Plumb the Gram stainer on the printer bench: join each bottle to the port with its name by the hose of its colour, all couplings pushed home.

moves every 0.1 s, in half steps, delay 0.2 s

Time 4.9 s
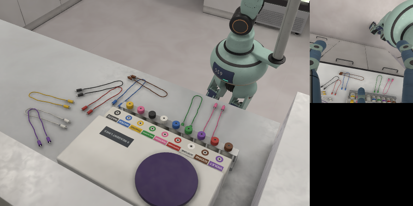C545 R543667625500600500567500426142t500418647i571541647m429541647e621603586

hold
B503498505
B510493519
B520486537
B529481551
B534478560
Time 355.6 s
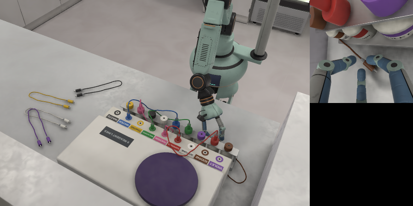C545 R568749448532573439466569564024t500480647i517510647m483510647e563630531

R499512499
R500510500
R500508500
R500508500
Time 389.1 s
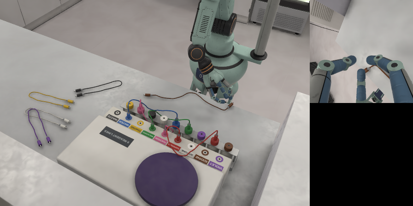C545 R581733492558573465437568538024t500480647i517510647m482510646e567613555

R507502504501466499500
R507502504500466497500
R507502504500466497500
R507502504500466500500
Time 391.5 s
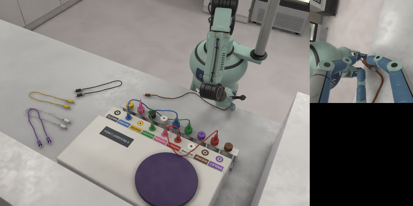C545 R592748501555570547447572455024t500480647i517510647m482510646e568636524

R500502500500496500500
R501506499500494500500
R500508497500494500500
R499510499500494500500
R500512500
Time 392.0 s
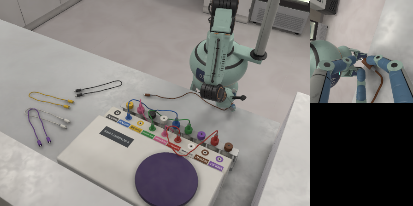C545 R592749501553570548448572453024t500480647i517510647m482510646e569636523

R500512500500498500500
R500510500500498500500
R500510500500498500500
R500510500
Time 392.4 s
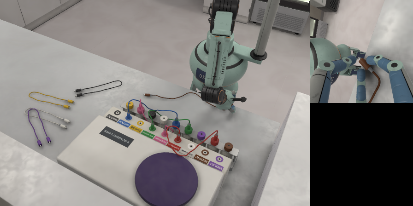C545 R591751501552569550450572452024t500480647i517510647m482510646e569638521

R499508501
hold
R500500500m500502501
hold
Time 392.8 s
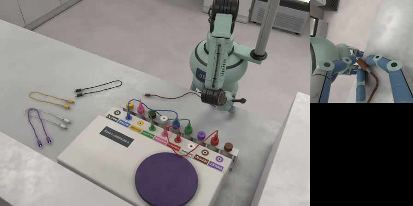C545 R591753501552569550450572452023t500480647i517508646m483508646e569640520

Ri500503501m500503501
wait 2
Rm500503501
Ri495498500m505498500
Ri494498501m506498501
hold
Ri496499500m504499500
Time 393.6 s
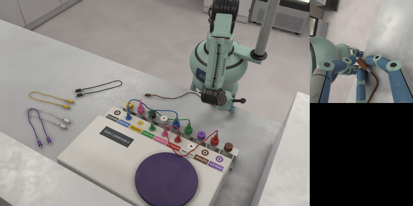C545 R591753501552569550450572452021t500480647i515508647m485508647e569639521

Ri497500500m503500500
Rm503501500
hold
hold
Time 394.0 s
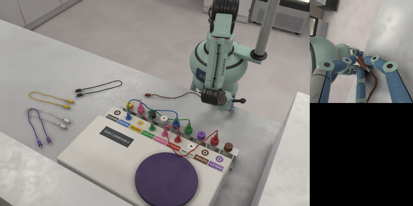C545 R591753501552569550450572452017t500480647i513507648m487507648e569640521

hold
hold
Rt500505500i487494493m512494493
Rm513494493
hold
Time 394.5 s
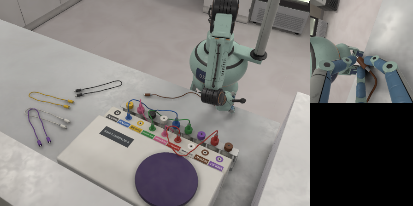C545 R591753501552569550450572452017t500480647i513507648m487507648e569639521

Ri489498496m512498495
Ri489499496
hold
Rt500501499
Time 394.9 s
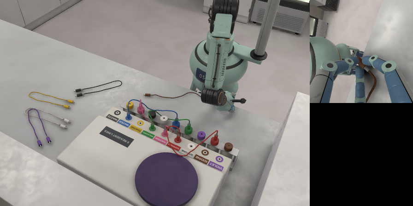C545 R591753501552569550450572452012t500484647i512503647m487504647e569640520

hold
hold
R500496500
R500490500
R500482500496500501500
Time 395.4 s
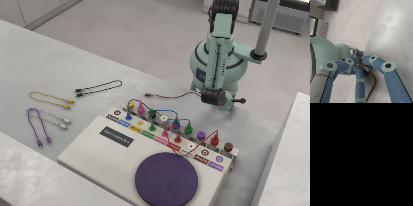C545 R591753501552569550450572452011t500485646i512503647m487504647e569640520

R500472500493498502500
R501452499489496506500
R501434496485496510500
R504424493485494513500
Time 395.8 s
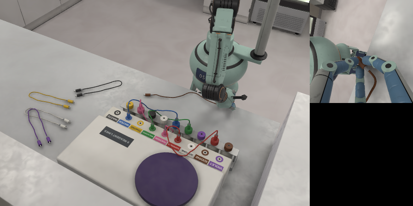C545 R591748501550572548450569448011t500485646i512503647m487504647e569636523

R503422489483492517500
R504426484480492520500
R504430482479492522500
R505432477479490524500
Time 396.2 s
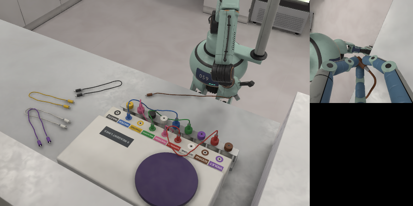C545 R591732499539583539445555437011t500485646i512503647m487504647e575623536

R507434476479492524500
R510438476479492524500
R512440476478494526500
R514442477476494524500
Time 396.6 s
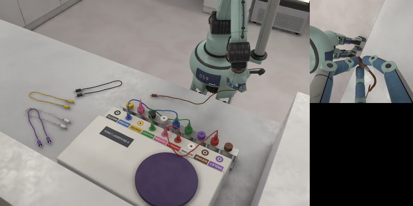C545 R592717493521594527441534426011t500485646i512503647m487504647e581613549

R512446479476494522500
R512444476476496522500
R514444474473498522500
R512446473472498520500
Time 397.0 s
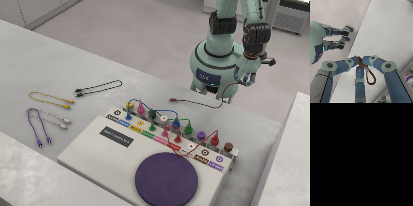C545 R594705488502600510441509420011t500485646i512503647m488504647e585608560

R512450473472500520500
R509458467472502520500
R505466463473504519500
R499474458473504519500
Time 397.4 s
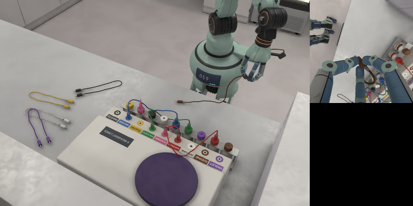C545 R597693481487598489442483420011t500485646i512503647m488504647e586605568

R495482451473506522500
R488490444475510520500
R482500438475510517500
R478510434476510516500
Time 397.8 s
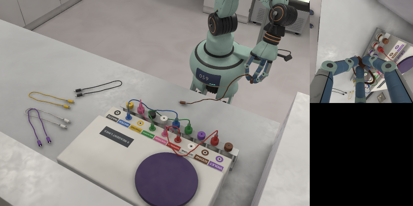C545 R596688470471591471443459429011t500485646i512503647m488504647e588605569

R474518435480510514500
R471524435483510514500
R468526435482510513500
R467530440483508512500
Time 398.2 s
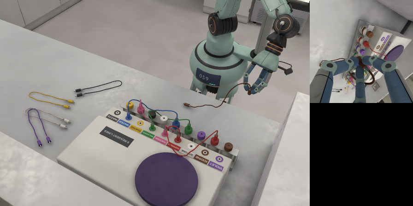C545 R590690456459582460443442441011t500485646i512503647m488504647e591608560

R469532442485508510500
R467536443485506510500
R467538443486504509500
R470544448489504509500
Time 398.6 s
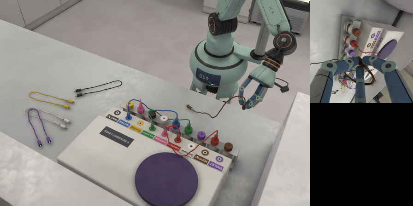C545 R583696442449573454445432452011t500485646i512503647m488504647e593613549

R470552451490504507500
R474560455492502506500
R478562462494502506500
R483564475499502504500
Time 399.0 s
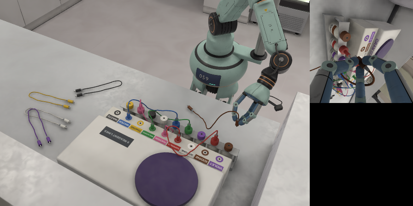C545 R577706430444566450447425460011t500485646i512503647m488504647e594621537

R490560485503500503500
R496548493
R497534497504500501500
R499518501
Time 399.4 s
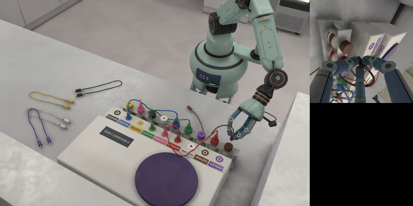C545 R574719425442565450449424460011t500485646i512503647m488504647e595629528

hold
hold
hold
R499502499
R497504497
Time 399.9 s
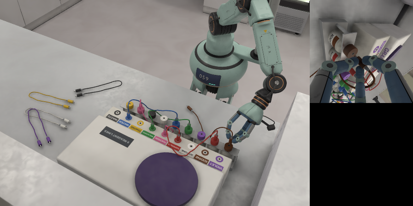C545 R573722425442565451449424459011t500485646i512503647m488504647e595631525

R497506497499500501500
R497506500
hold
hold
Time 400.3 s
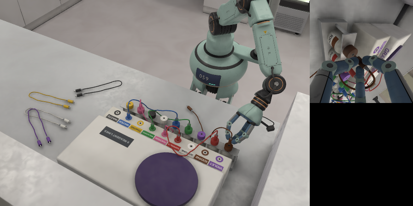C545 R573723425441565451450424459011t500485646i512503647m488504647e595632525

hold
R500502500
hold
R500504500499500501500
R500504500
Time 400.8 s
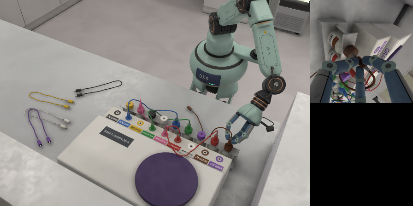C545 R573723425441564451450424459011t500485646i512503647m488504647e595632525

R500504500
R500504500
R500504500
R499504499
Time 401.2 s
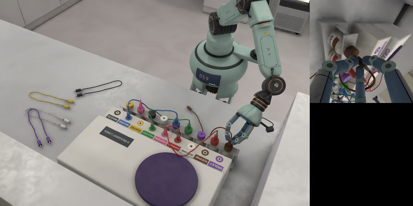C545 R573724425441564451450423460011t500485646i512503647m488504647e595632524

R499506499
hold
R500506500
R500506500
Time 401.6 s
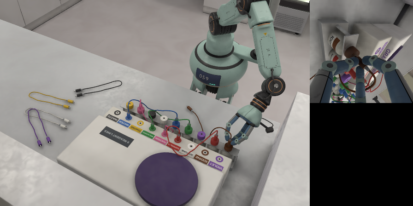C545 R573725425441564451450423460011t500485646i512504647m488504647e595633524

R499506499
R500500500
R500500500
hold
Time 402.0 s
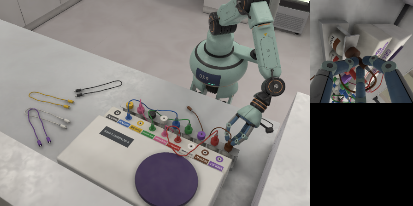C545 R573725425441564450451423460011t500485646i512504647m488505647e595633524

hold
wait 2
R499500499t500499501i506504500m494504500
Ri506503500
Ri506503499m494503499
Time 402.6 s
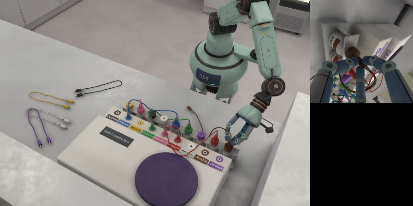C545 R573725425441564451450423460011t500485646i512504647m488504647e595633524

Ri505503500m495503500
Ri501501500m499500500
Ri499500501
Rm502499501
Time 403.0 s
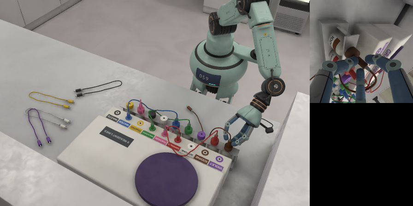C545 R573725425441564451450423460020t500484647i518507647m482508646e595633524

hold
Ri499499500
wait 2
R499494499507500493500t500496500i500503499m500503499
R496488496514500486500
R494486494517500483500
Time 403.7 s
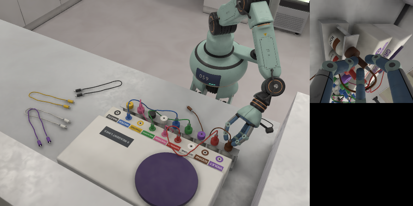C545 R573725425441564451450423460019t500484647i517507647m483507648e595633524

R496486496515500484500
R497490497510498490500
hold
R500500500501500499500
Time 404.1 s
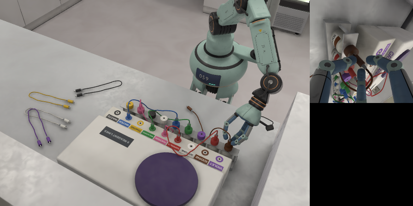C545 R572723424448575458442434452023t500480647i517510646m483510647e592632524

hold
hold
Ri494497501m506497501
Ri491495497m509495497
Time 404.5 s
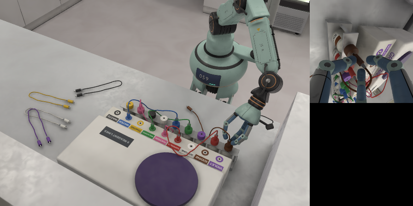C545 R572722424450577460441436451023t500480647i517510646m483510647e592632524

Ri490494496m510494496
Ri489493494m511493494
Ri490494495m510494495
Ri489495495m511495495
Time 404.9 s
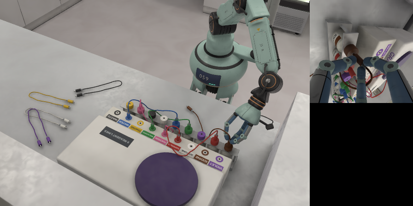C545 R572722424450577460441436451013t500480647i510506645m490506645e592632524

Ri490497495m511497495
Ri490498495
Rm510498495
hold
